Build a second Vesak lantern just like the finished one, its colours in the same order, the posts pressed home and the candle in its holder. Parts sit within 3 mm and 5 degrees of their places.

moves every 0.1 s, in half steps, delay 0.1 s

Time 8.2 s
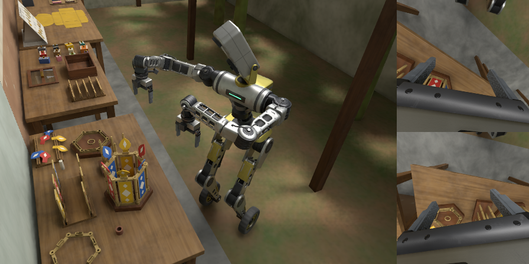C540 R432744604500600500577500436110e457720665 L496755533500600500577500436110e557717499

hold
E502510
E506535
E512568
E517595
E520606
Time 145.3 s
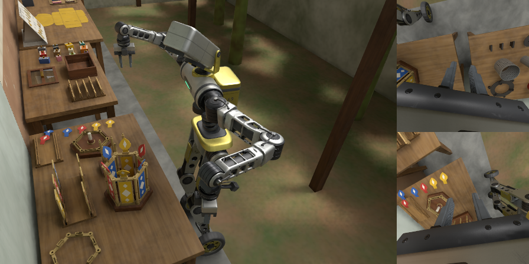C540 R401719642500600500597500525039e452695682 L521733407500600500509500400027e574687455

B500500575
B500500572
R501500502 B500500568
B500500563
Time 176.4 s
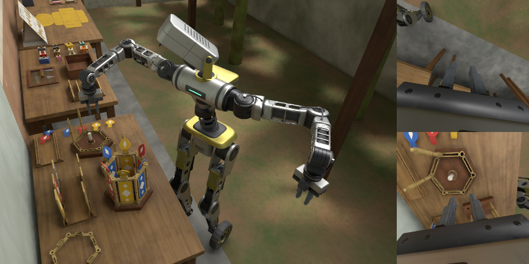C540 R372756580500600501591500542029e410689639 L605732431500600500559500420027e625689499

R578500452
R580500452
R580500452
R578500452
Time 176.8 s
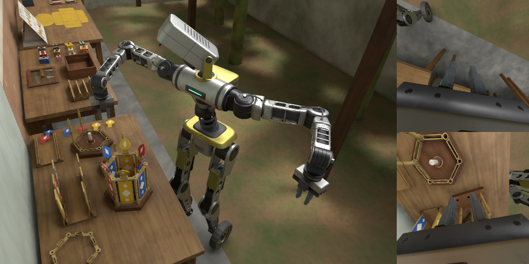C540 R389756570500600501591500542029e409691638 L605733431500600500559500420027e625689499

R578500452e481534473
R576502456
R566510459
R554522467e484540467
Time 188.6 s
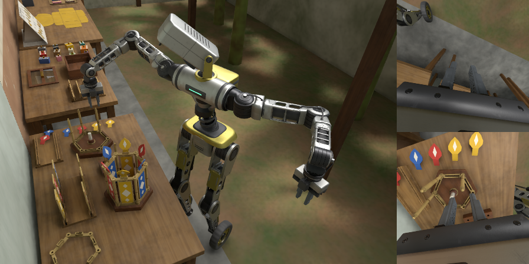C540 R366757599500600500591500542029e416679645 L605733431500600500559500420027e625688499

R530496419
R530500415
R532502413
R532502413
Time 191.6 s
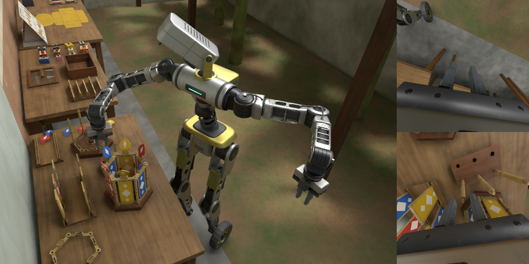C540 R392770529500600500591500542029e400721600 L605733431500600500559500420027e625688499

R500538500
R500534500
R500530500
R500522502
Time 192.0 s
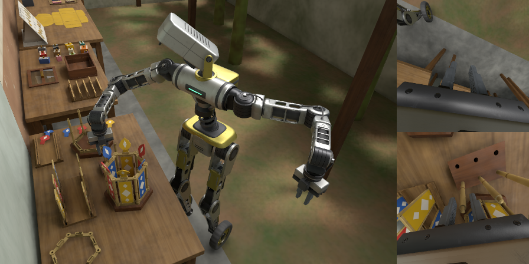C540 R392778529500600500591500542029e401724600 L605733431500600500559500420027e625688499

R500512500
R500506500
R500502500
hold
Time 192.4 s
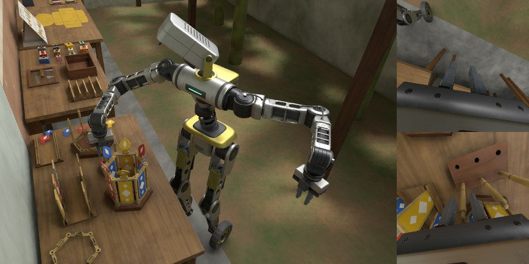C540 R392781529500600500591500542029e401725600 L605733431500600500559500420027e625688499

hold
R500500500500500500471
hold
hold
hold
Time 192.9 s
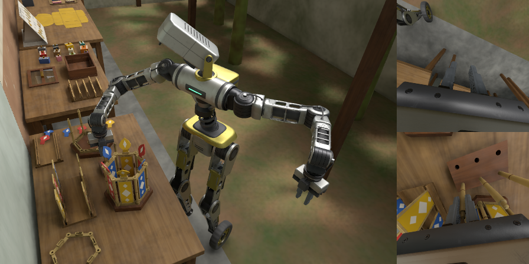C540 R392781529500600500591500542011e401725600 L605733431500600500559500420027e625688499

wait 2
R500496500
R500490500
R500480500
R500470500
R498458500
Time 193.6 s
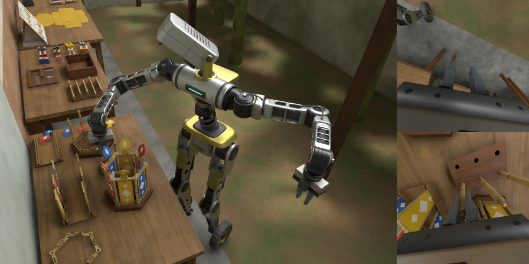C540 R392779529500600500591500542011e401724600 L605733431500600500559500420027e625688499

R498448500
R500436500
R500428502e488470499
R490430510
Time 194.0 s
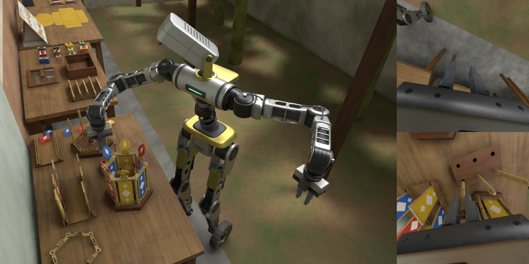C540 R392768529500600500591500542011e400721600 L605733431500600500559500420027e625688499

R477442519
R458460530
R442478541
R432490549
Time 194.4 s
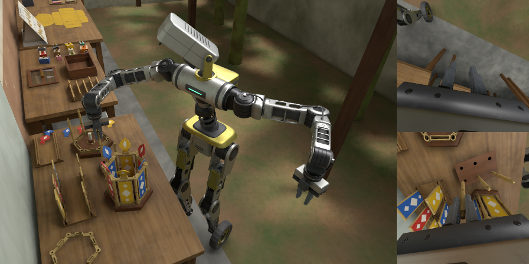C540 R387756533500600500591500542011e398715602 L605733431500600500559500420027e625688499

R427496555
R425498556
R425498554
R425500554
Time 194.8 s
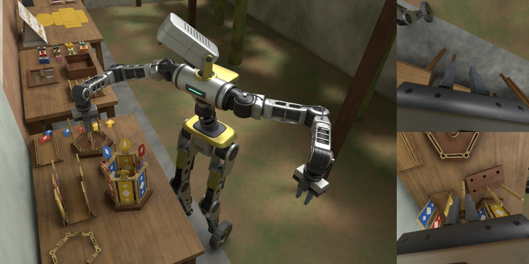C540 R372754544500600500591500542011e398711610 L605733431500600500559500420027e625688499

R427502555
R434506549
R442512541
R458526530
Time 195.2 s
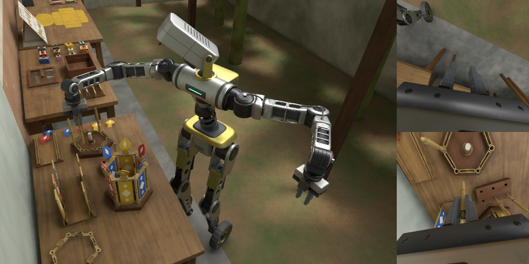C540 R357755555501600500591500542011e398709613 L605733431500600500559500420027e625688499

R475540519
R492550508
R498552502
R500546500
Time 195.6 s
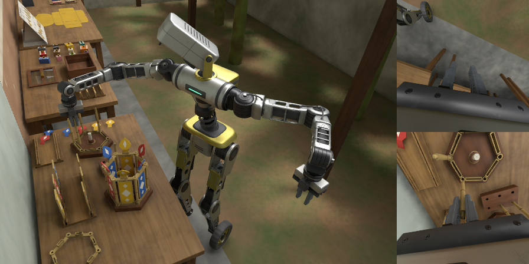C540 R351762559500600500591500542011e399710613 L605733431500600500559500420027e625688499

R500534500
R502524500
R502516498
R500510498
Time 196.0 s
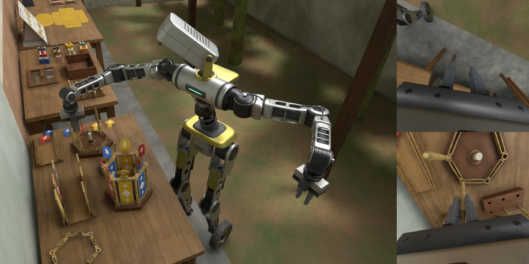C540 R351770559500600500591500542011e399713613 L605733431500600500559500420027e625688499

R500506500
hold
hold
hold
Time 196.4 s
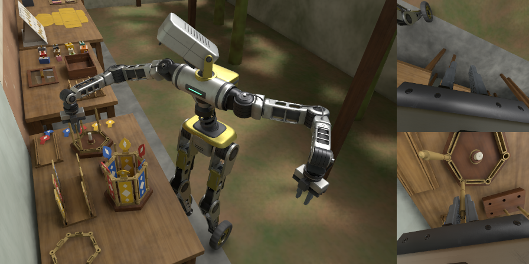C540 R351771559500600500591500542011e399713613 L605733431500600500559500420027e625688499

R498500500
R498502500
hold
R500504498
R500506498
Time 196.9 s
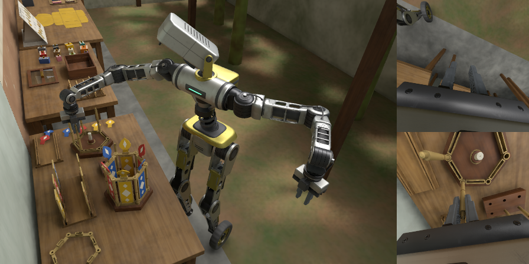C540 R351772559500600500591500542011e399713613 L605733431500600500559500420027e625688499

R500508500
R500510500
R500512500
R500512500
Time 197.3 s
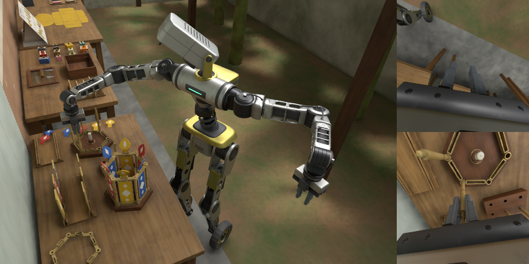C540 R351774559500600500591500542011e399714612 L605733431500600500559500420027e625688499

R500512500
R500510500
R500510500
R500510500
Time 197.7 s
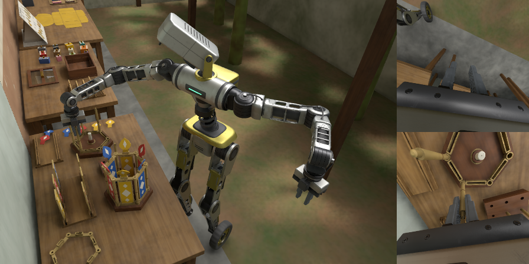C540 R351776559500600500591500542011e400715612 L605733431500600500559500420027e625688499

R500510500
R500512500
R500514500
R500516500
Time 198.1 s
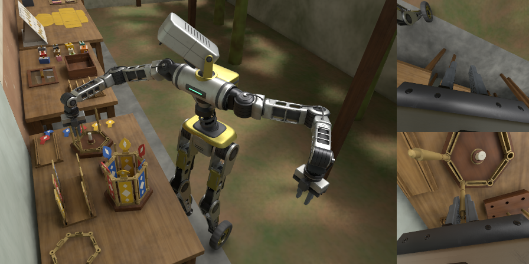C540 R351777559500600500591500542011e400715612 L606733431500600500559500420027e625688499

R500518500
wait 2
R500516500
R500514500
R500510500
R500506500
R500502500
R500500500
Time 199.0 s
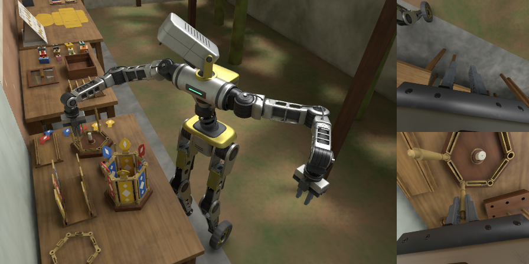C540 R351777559500600500591500542011e400715612 L605733431500600500559500420027e625688499

R500498500
R500496500
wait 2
R500496500500500500518
hold
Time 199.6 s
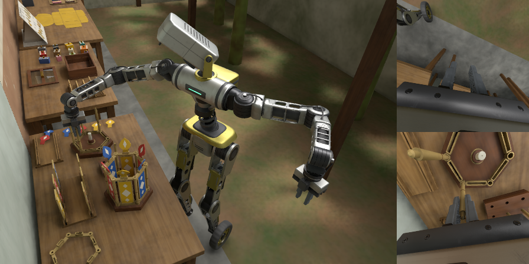C540 R351777559500600500591500542011e400715612 L605732431500600500559500420027e625688499

hold
R500500500
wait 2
R500494500
R500484500
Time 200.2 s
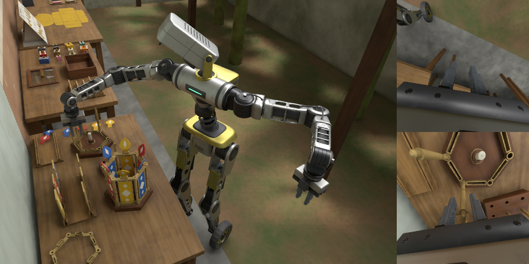C540 R351776559500600500591500542029e400715612 L605733431500600500559500420027e625688499

R500466500
R502450500
R502436500
R506432498
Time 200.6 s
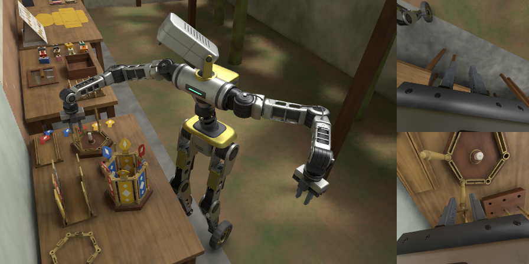C540 R351770559500600500591500542029e399713613 L605733431500600500559500420027e625688499

R518442493
R537458484
R555476477e501486514
R569490471
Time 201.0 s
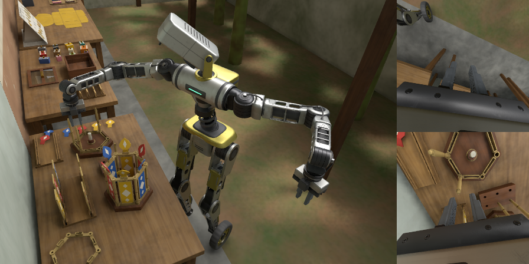C540 R355757558500600500591500542029e399710615 L605733431500600500559500420027e625688499

R578498468
R580500466
R582500464
R584502464
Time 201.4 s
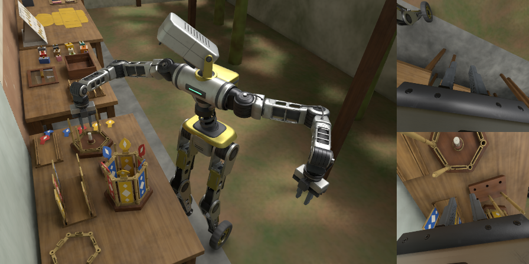C540 R370756551499600500591500542029e399709617 L605733431500600500559500420027e625687499

R584502464
R582500464
R582500464
R580502466
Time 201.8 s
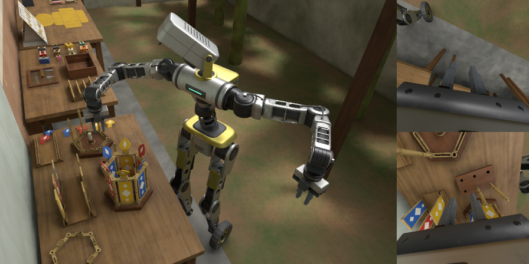C540 R388756543500600500591500542029e399711614 L605733431500600500559500420027e625687499

R569510471
R555518477
R535528486
R518532493
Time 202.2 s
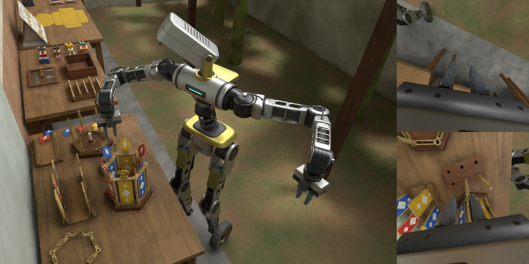C540 R403758537500600500591500542029e399716608 L605733431500600500559500420027e625687499

R508526498
R502516498
R500508498
R500504500
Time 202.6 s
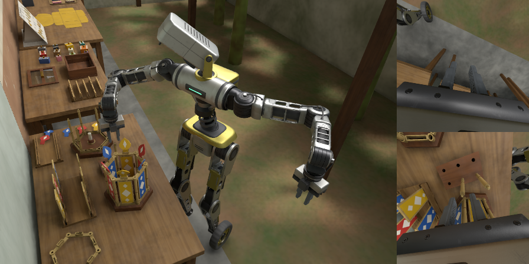C540 R405763536500600500591500542029e400718607 L605733431500600500559500420027e625687499

hold
hold
R500504500
R498510500
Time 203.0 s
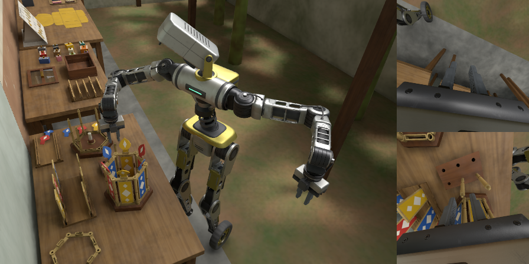C540 R406764536500600500591500542029e400719607 L605733431500600500559500420027e625687499

R498518500
R498526500
R500534500
R500538500
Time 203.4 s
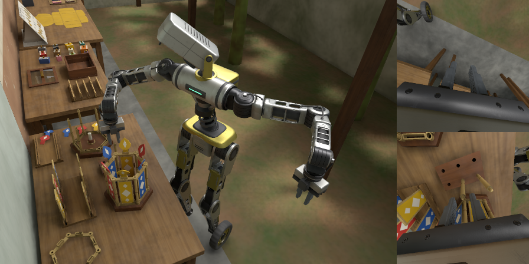C540 R405767536500600500591500542029e400720608 L605733431500600500559500420027e625687499

R500540500
R500538500
R500536500e500504502
R500530500
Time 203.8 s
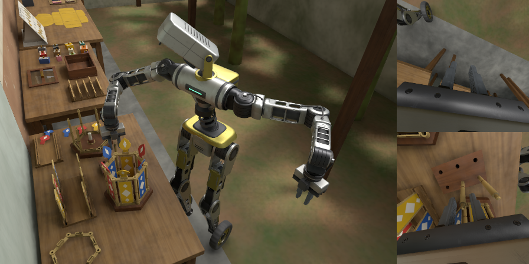C540 R405776536500600500591500542029e402722608 L605733431500600500559500420027e625687499

R498520500
R500512500
hold
R500502500
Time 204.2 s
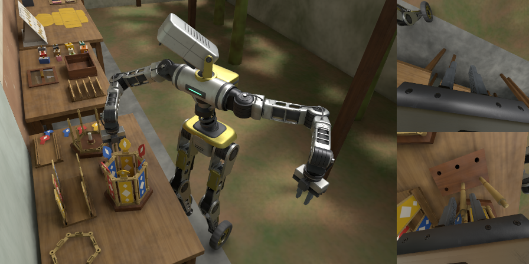C540 R405780536500600500591500542029e402723608 L605733431500600500559500420027e625688499

hold
hold
R500500500500500500471
hold
hold
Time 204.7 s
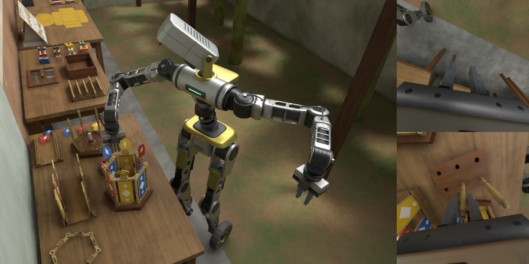C540 R405781536500600500591500542011e402723608 L605733431500600500559500420027e625688499

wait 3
R500496500
R500490500
R500480500
R500472500
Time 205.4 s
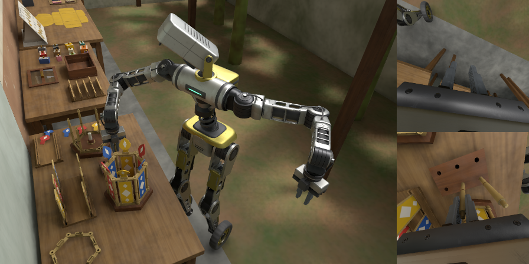C540 R405780536500600500591500542011e401723608 L605733431500600500559500420027e625688499

R500462500
R500452500
R500440500
R500432502
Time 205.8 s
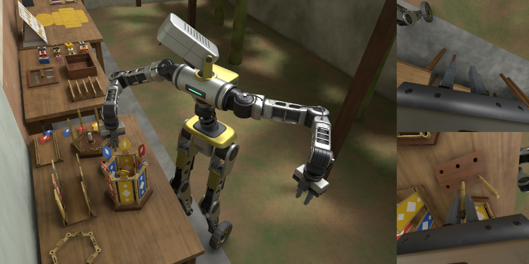C540 R405772536500600500591500542011e400720608 L605733431500600500559500420027e625688499

R496432510
R489438521
R480456539
R471474557
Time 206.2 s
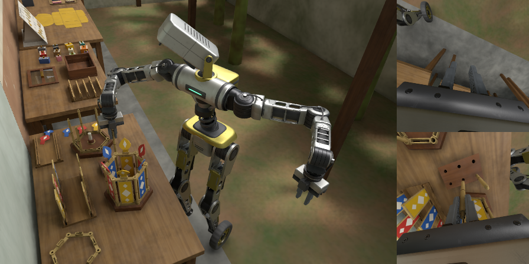C540 R404758538500600500591500542011e399715609 L605733431500600500559500420027e625688499

R465488570
R460494578
R460498580
R462500578
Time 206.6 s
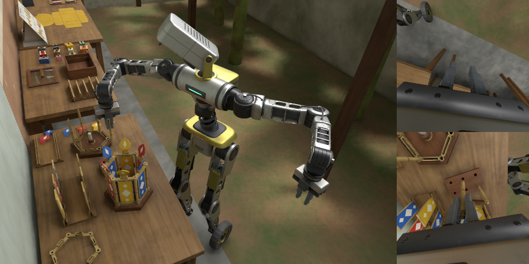C540 R397754552500600500591500542011e402706624 L605733431500600500559500420027e625688499

R462498578
R462498580
R460498580
R460498578
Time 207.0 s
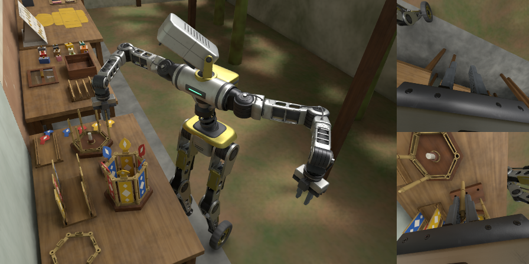C540 R389754569500600500591500542011e409691638 L605733431500600500559500420027e625688499

R465506568
R471516557
R480532537
R489544521
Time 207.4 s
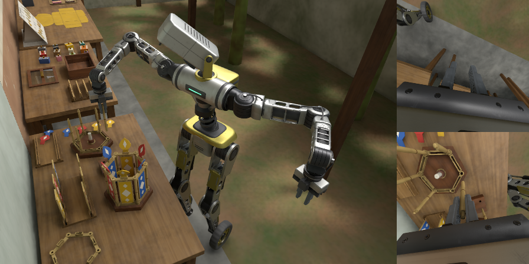C540 R382755584500600500591500542011e415680644 L605733431500600500559500420027e625688499

R496552510
R498550504
R500542500
R500532498
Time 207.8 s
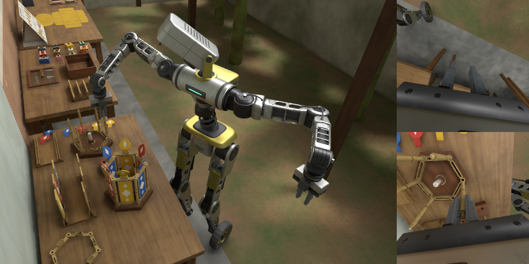C540 R380765587500600500591500542011e414682643 L605733431500600500559500420027e625688499

R502522500
R500514502
R500508500
R500506498
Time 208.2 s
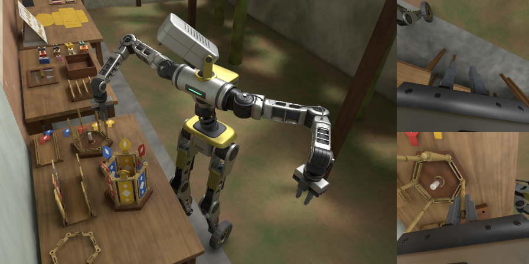C540 R380771587500600500591500542011e413684642 L605733431500600500559500420027e625688499

hold
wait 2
R500500500
R500502500
R500504500
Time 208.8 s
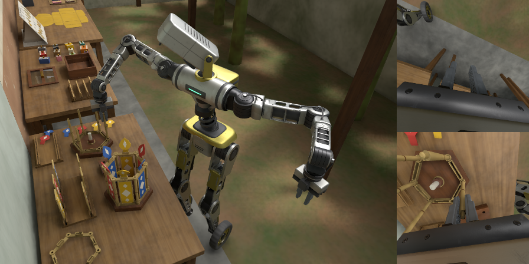C540 R380772586500600500591500542011e413684642 L605733431500600500559500420027e625688499

R500504498
R500506498
R500506500
R500508502
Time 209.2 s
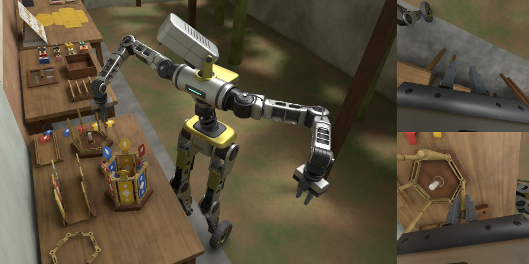C540 R380773586500600500591500542011e412685642 L605733431500600500559500420027e625688499

R500510502
R500512500
R500512500
R500512500
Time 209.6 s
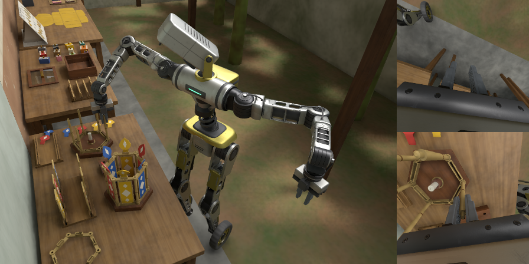C540 R380775586500600500591500542011e412685641 L605733431500600500559500420027e625688499

R500512500
R500510500
R500508500
R500512500
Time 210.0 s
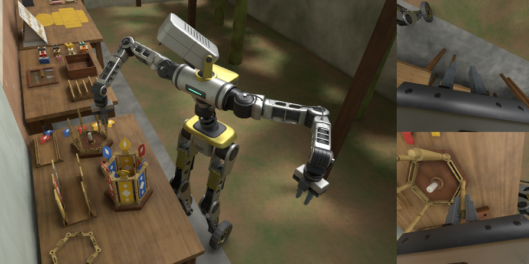C540 R380777586500600500591500542011e411686641 L605733431500600500559500420027e625688499

R500514500
R500518500
hold
hold
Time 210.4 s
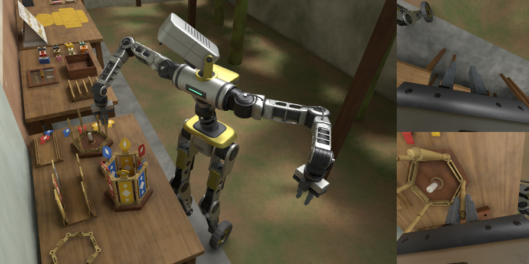C540 R380777586500600500591500542012e411687641 L606733431500600500559500420027e625688499

hold
R500512500
R500510500
R500506500
R500502500
R500498500
hold
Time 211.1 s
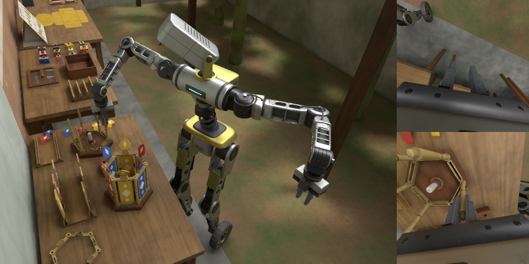C540 R380777586500600500591500542011e411687641 L605733431500600500559500420027e625688499

R500496500
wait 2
R500496500500500500518
hold
R500498500
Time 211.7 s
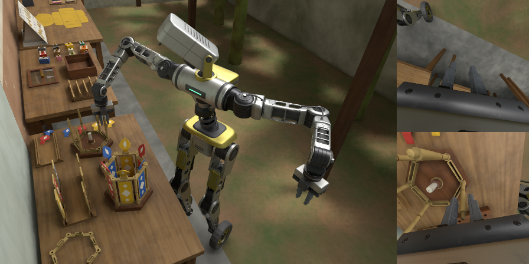C540 R380777586500600500591500542029e411687641 L605732431500600500559500420027e625688499

hold
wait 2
R500492500
R500482500
R500466500
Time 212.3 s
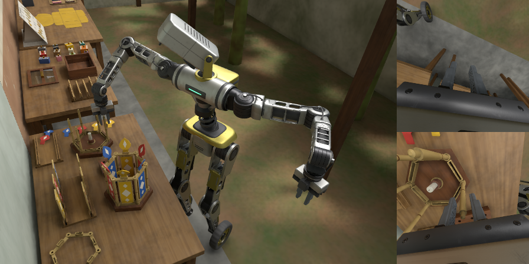C540 R380776586500600500591500542029e411686641 L605733431500600500559500420027e625688499

R502452500
R502438500e517482515
R504432496
R513440487
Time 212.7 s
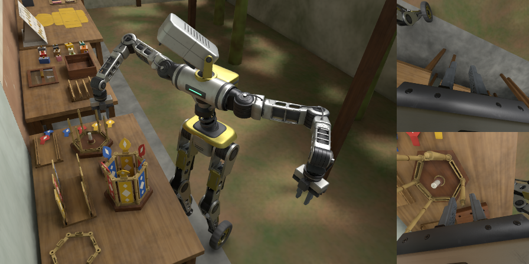C540 R380766586500600500591500542029e414682643 L605733431500600500559500420027e625688499

R521454475
R536474460
R549488446
R555496437
